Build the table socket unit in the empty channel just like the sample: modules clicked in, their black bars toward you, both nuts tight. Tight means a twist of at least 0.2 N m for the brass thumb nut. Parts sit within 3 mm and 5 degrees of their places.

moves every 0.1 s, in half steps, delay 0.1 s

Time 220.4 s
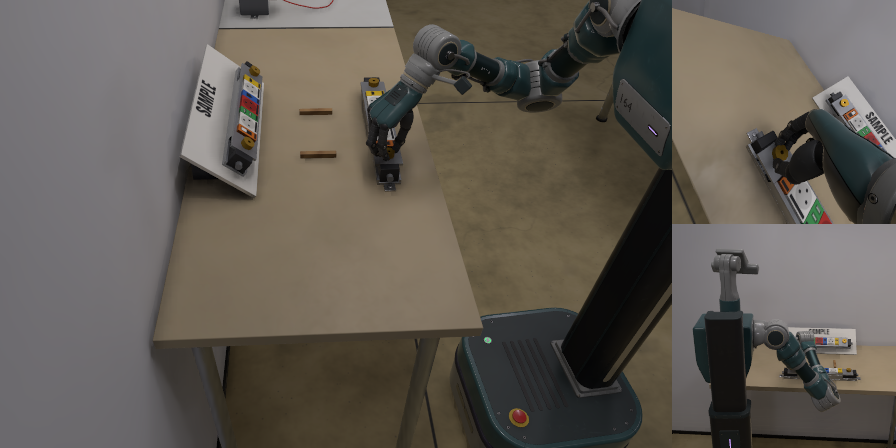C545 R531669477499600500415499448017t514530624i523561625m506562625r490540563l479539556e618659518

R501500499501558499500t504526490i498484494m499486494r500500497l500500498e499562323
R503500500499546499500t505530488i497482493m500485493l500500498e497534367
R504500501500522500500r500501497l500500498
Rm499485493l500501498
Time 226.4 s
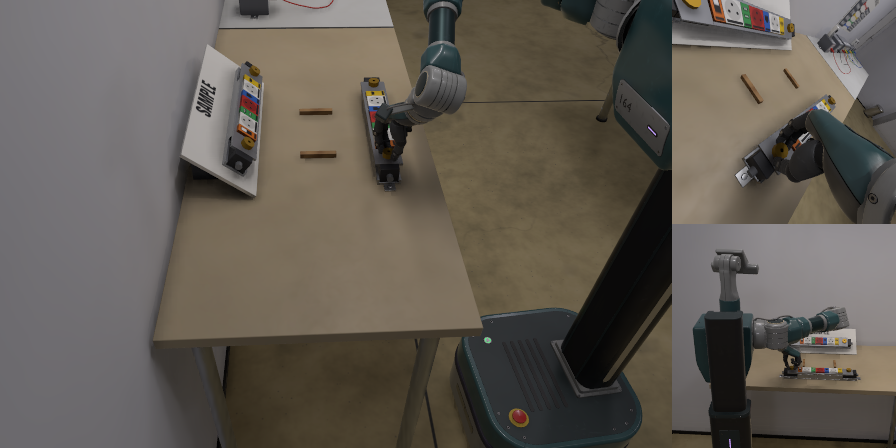C545 R532670477500600499460501592016t514533624i524564625m507562625r490540563l479539557e561592530

R500498500501598499500t505527488r500500497l500500498e464476457
R500498500501598499500m499489495r500500497l500500498e472470466
R500500500500598500500
R501498501500598500500r500501498l500501498e496508493
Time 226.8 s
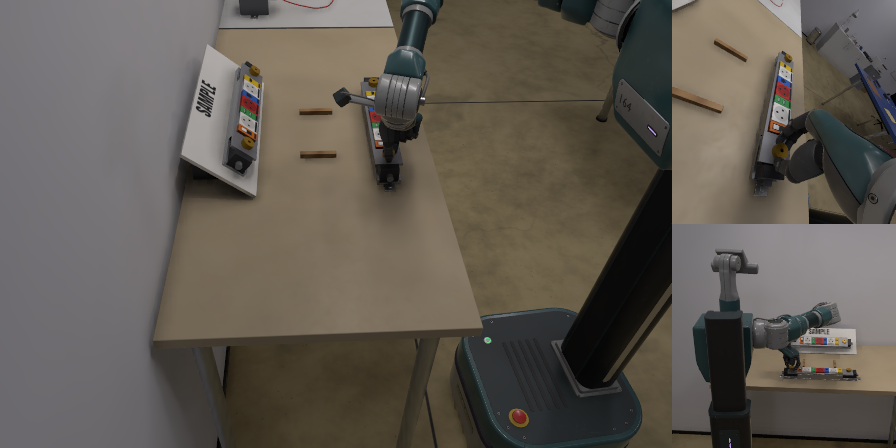C545 R531670477501600500531500595016t514532624i524564625m506562624r490540559l479540554e553589520

R500498503500600500500
R501500501500600500500
R503500503500598500500t506528488r499501499l500501499
R503500503500598500500e521510527
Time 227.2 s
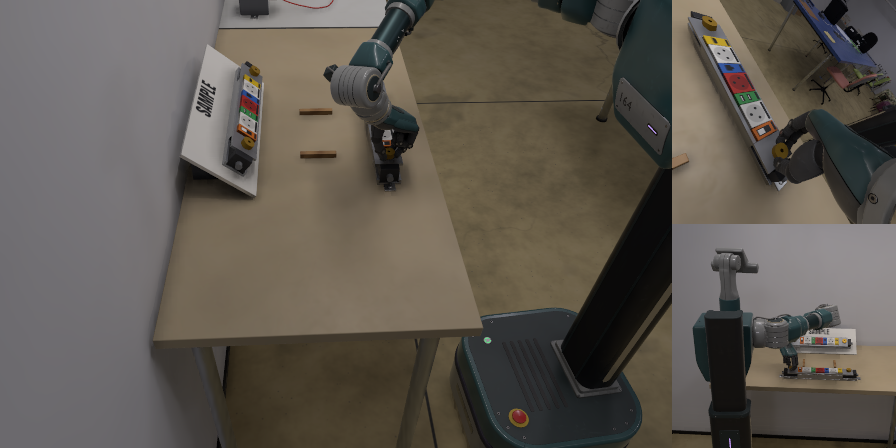C545 R531670477500600500587500550016t514532624i524564625m506562624r490541558l479541552e554592521

R503500503500598500500
R503500503499598501500r500501499
R504500504499598501500
R506500503499600501500
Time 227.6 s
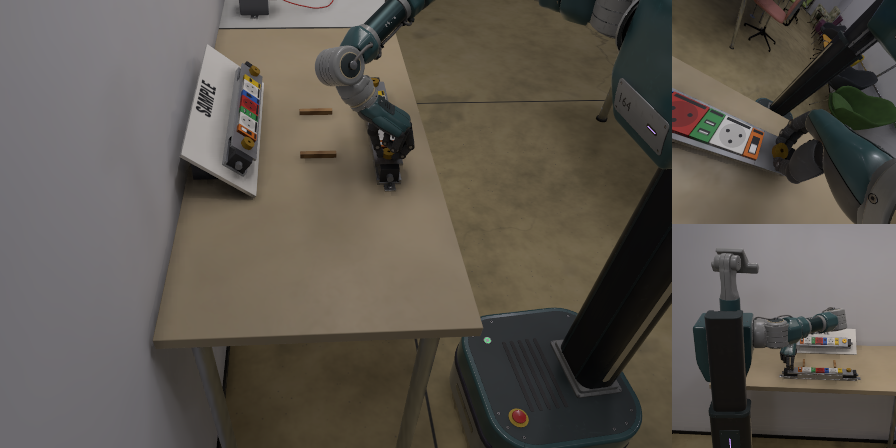C545 R531670477500600500598500480016t514532624i524564625m506562624r490542556l478542551e560593528

R506500503500600500500
R506500503500598500500
R507500502499598501500
R507498502499598501500
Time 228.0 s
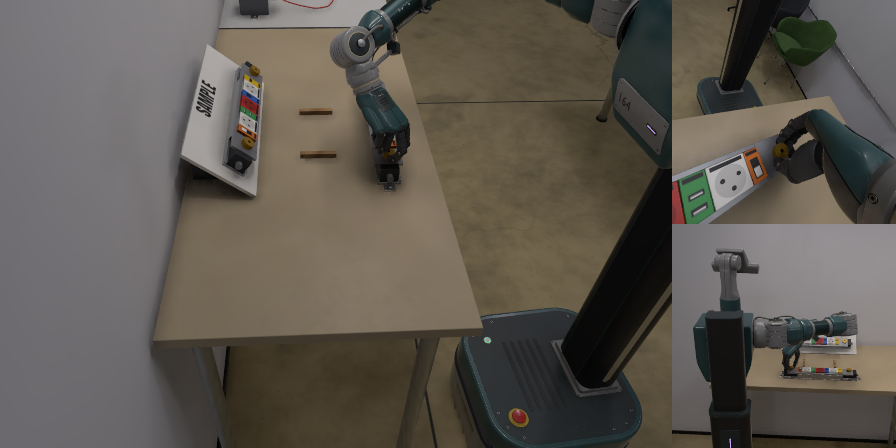C545 R531670477500600500560500420016t513532624i524564625m506562624r490542556l478542551e572594539

R507498502500598500500
R507498502500598500500t508528488i498486495r500501499
R508498500499588501500
R507498499500578503500
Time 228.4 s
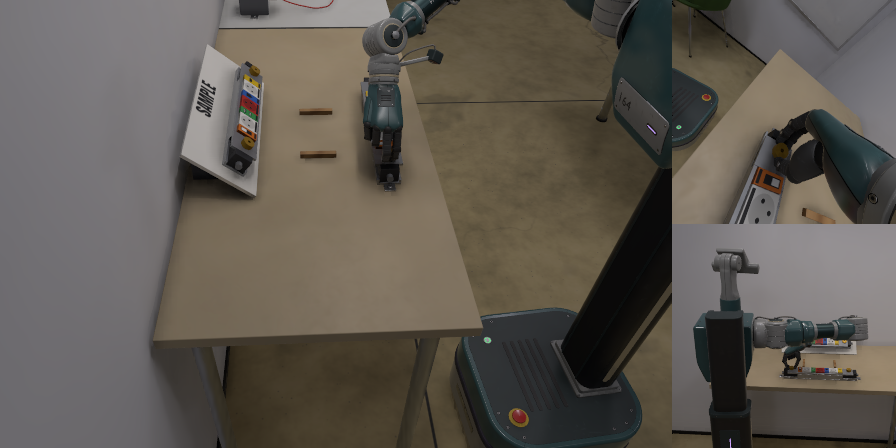C545 R531670478500600500492500400016t513532623i524564625m506562624r490542556l478542551e587592548

R507498499501566501500
R506498497499544501500
R506500497499526501500
R506498497501520501500
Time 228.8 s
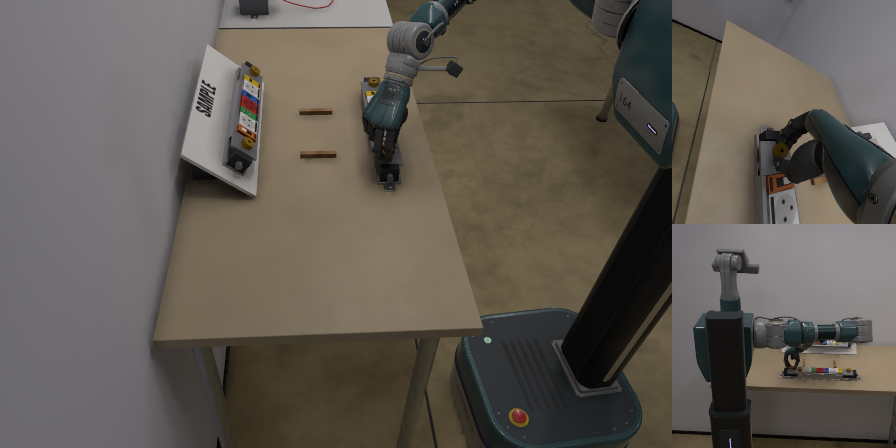C545 R531670478500600500453500412016t514533623i524564625m506562624r490543556l478542551e596591552

R506498497501518501500
R506500497500516500500
R507500496500514500500e513508502
R506498497501512501500e514512503
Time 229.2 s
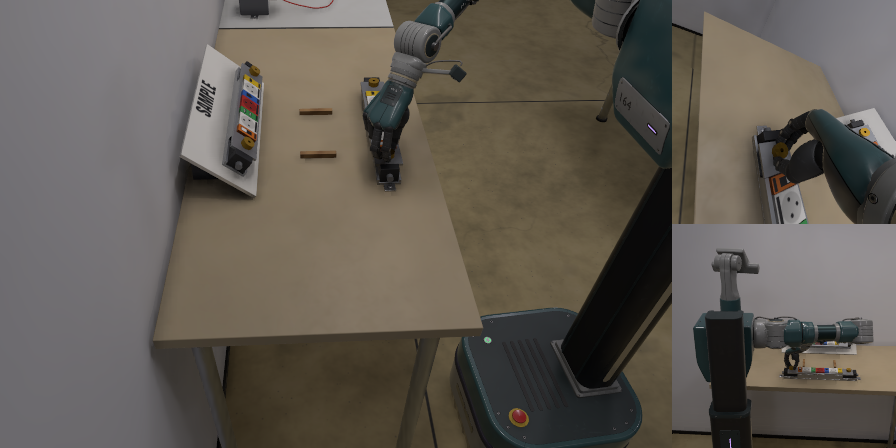C545 R531670478500600500442500419016t514533623i524564625m506562624r490543556l478542551e597591552

hold
hold
hold
hold
R504498496499496501500t504515495i498491497m500494498
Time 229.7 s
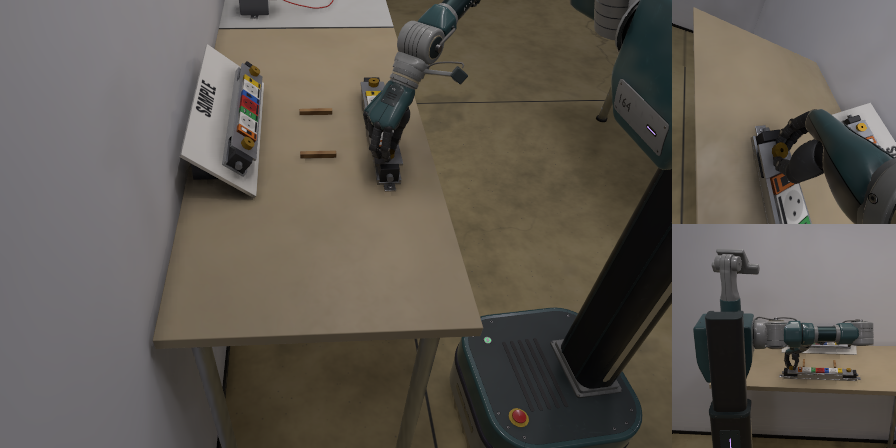C545 R531670478500600500438500421016t514533623i524564625m506562624r490543556l478542551e599593553

R506498494499492501500t500501500i500499500m500499500
R506498494500492500500t500499500i500501500m500501500
R506498497500490500500t500499500i500502500m500502500
R506496497500482500500t501499500i500502500m500502500
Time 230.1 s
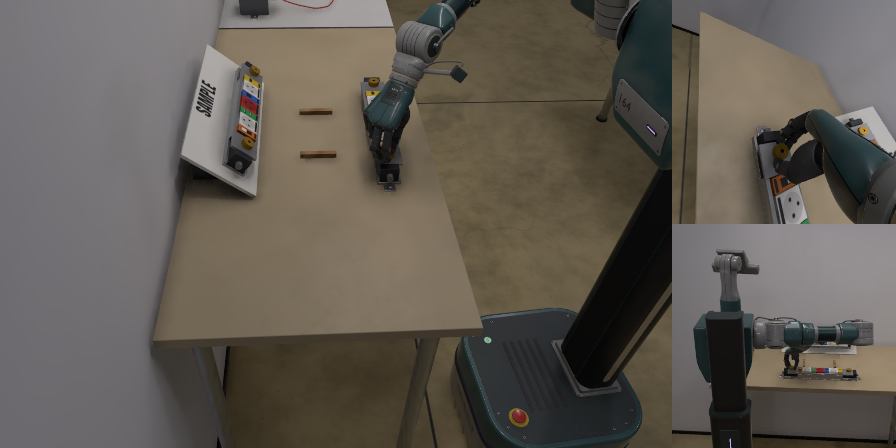C545 R531670477500600500442500419020t513530624i524566625m506564625r490543556l478542551e598593553

R504496499500472500500t501498500i500503500m500502500
R501498499501454501500t501492500i500506500m500506500r500499502l500499501
R499498499501434501500i500504500m500507500r500498506l500500503
R500498497500416500500m501507500r500499504l500499504
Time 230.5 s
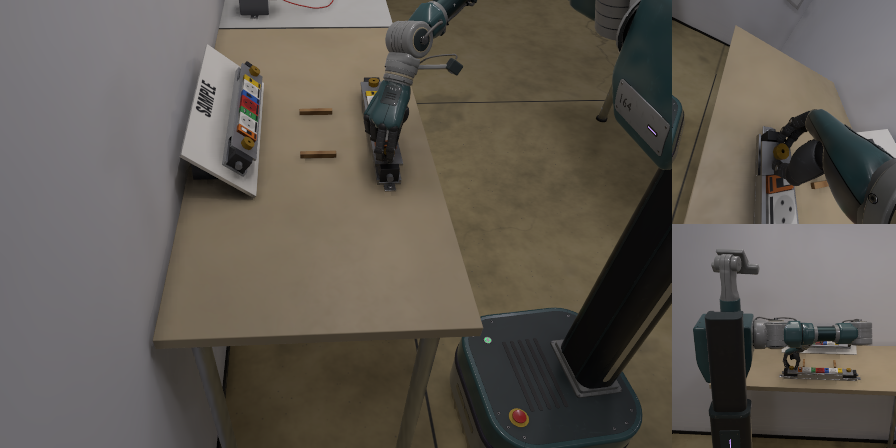C545 R532670478500600500466500406030t514525624i524571625m506569625r490542557l478541552e596593552

R500498497499400499500m500502500r500498504l501497504
R500498497500392500500m500499500r500499505l501498505
R500496497499390501500
R501498499500390500500r500501503
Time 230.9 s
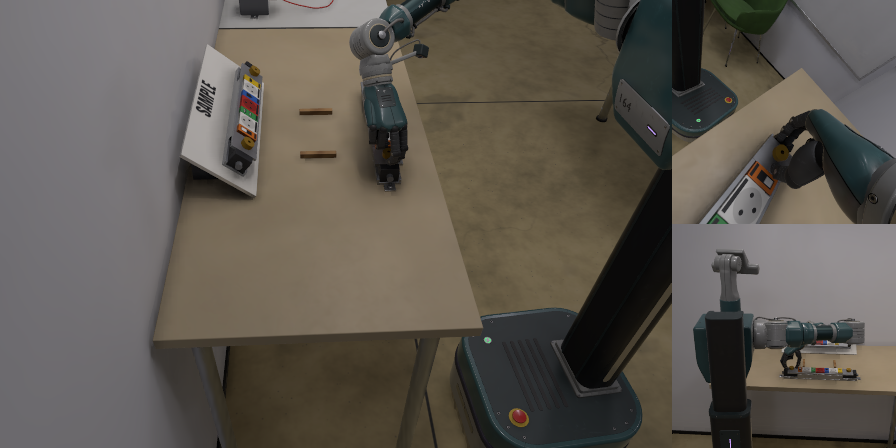C545 R532669477500600499538499408035t514522624i524571625m506573625r490540564l479539558e583598546

R500498500501390499500r500500502l500500501
R501498499503390500500r500500501e429508441
R501500499501392501500
R501500499501392501500
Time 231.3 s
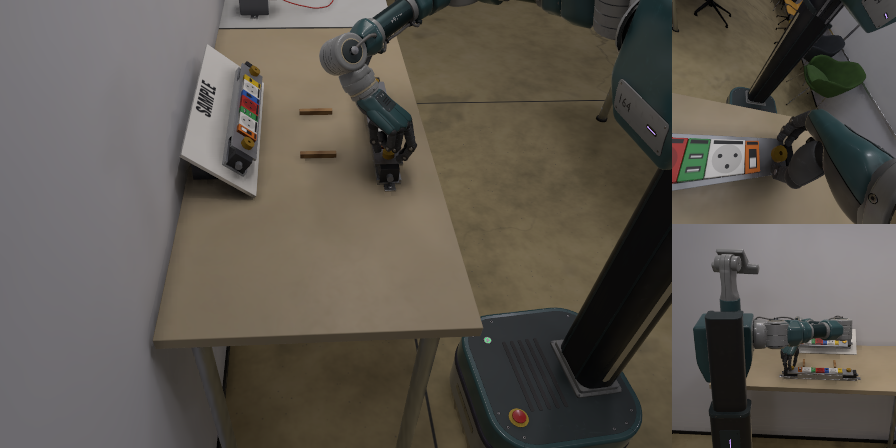C545 R532669477501600499594499465035t514522624i524571625m506572625r490540566l479539559e567601534

R501500499504390501500e453492451
R500498497504390501500e454468452
R500500497503390503500e457442455
R501500499501390501500
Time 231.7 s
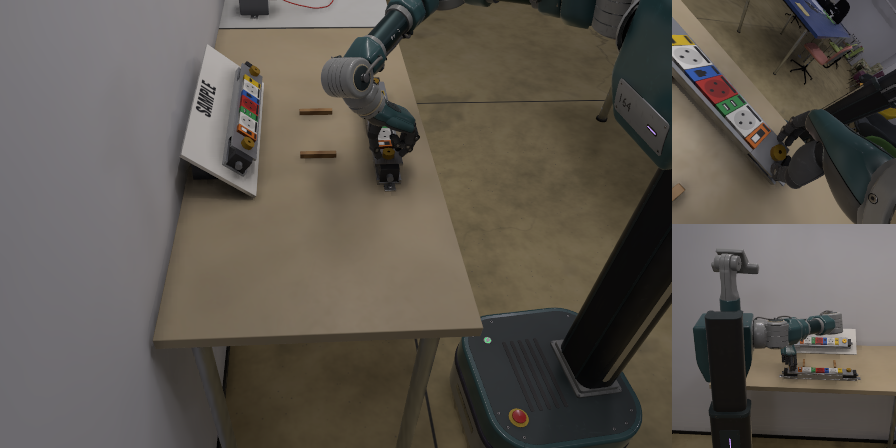C545 R532669477501600500590499543035t514522624i524571625m506572625r490540566l479539559e557598524

R501498501501390501500e476442473
R503500500501392501500
R501498499501392501500
R504502499501400499500e508484511
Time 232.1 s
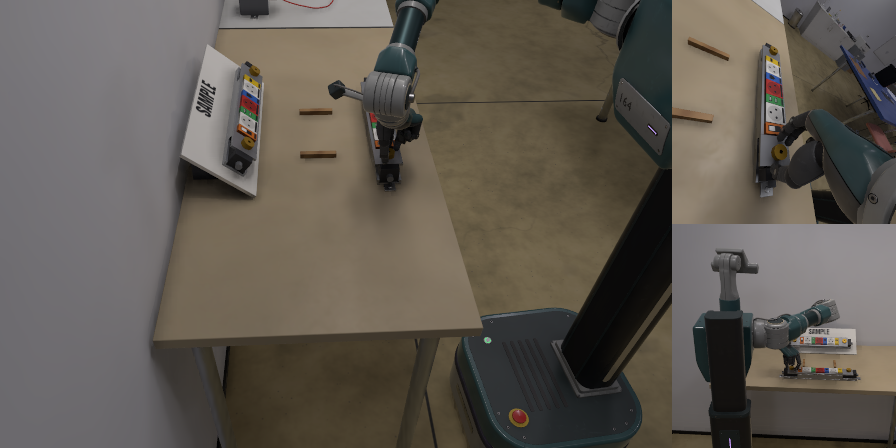C545 R531669478500600500530500595035t514522624i524571625m506572625r490540566l479539559e552586519

R504500499500414500500
R503500497500438500500
R501500499501460501500
R501502499501480501500
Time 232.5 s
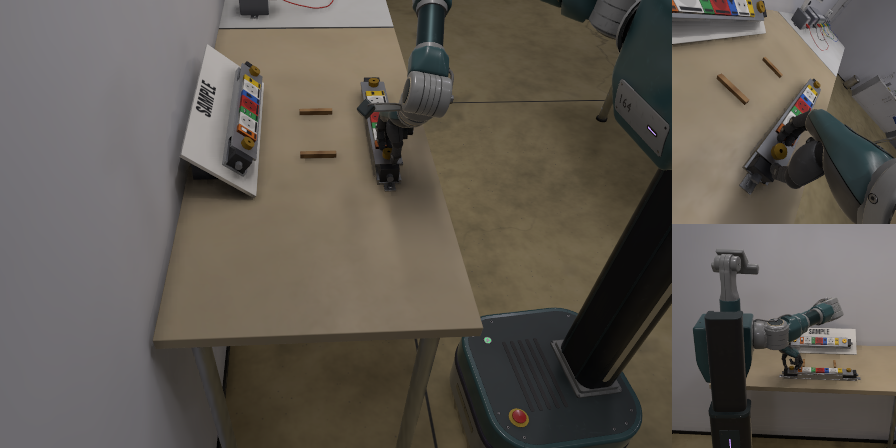C545 R531670478500600501473499596035t514522624i524571625m506572625r490540566l479539559e555583522

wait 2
R501498499500500500500
hold
Ri500499500m500499500
R501498499500502500500t501506500i500493500m500493500
R501498499500506500500t501511500i500489500m500488500
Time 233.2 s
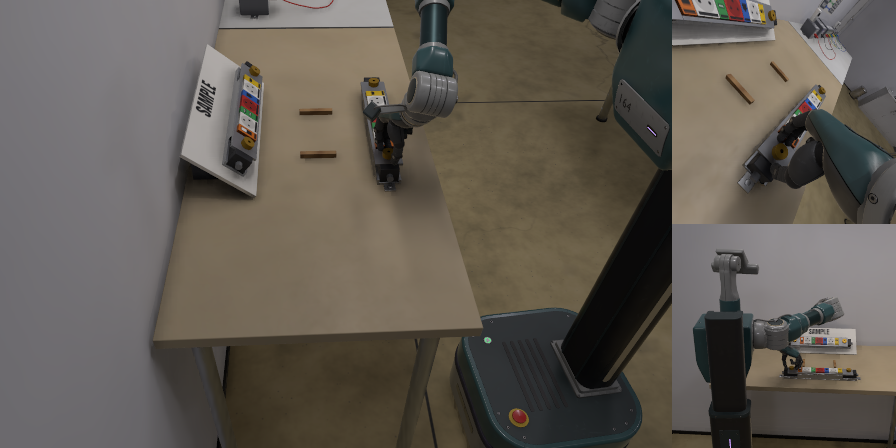C545 R531670478500600501468499595035t514522624i524571625m506572625r490540566l479539559e555583523

R503498497500514500500i500488500m500488500
R503500497500522500500t500509500i500498500m500495500
R503500497500542500500t500502499i499497499m500499499
R503500497500564500500t502513495i498492496m500494496r500500498l500500498
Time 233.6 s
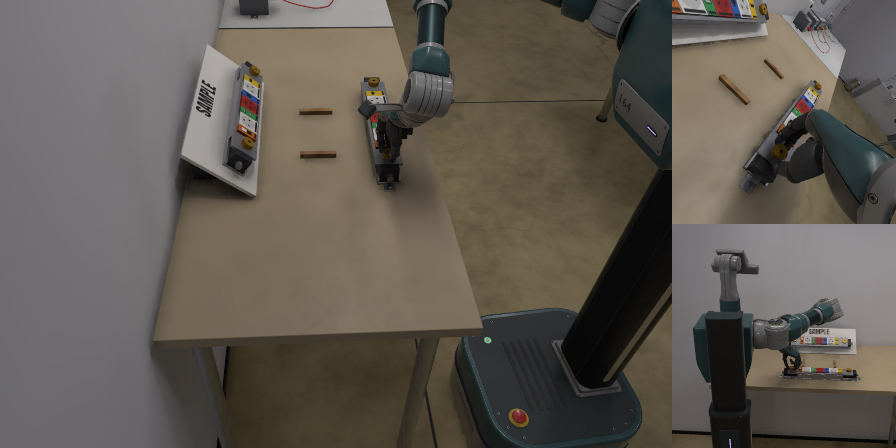C545 R531670478500600501477499597018t515530625i525564626m506562626r490540566l479539559e555584522

R501500499500584500500t504523491i497486495m499488494r500500497l501500497
R501500499500596500500t504521493i497488496m499490495r500500497
R500498500500602500500t504523492i497487496m500489496r500500497l501501497
R500498500500602500500t505526490i498485495m500489495r500500497
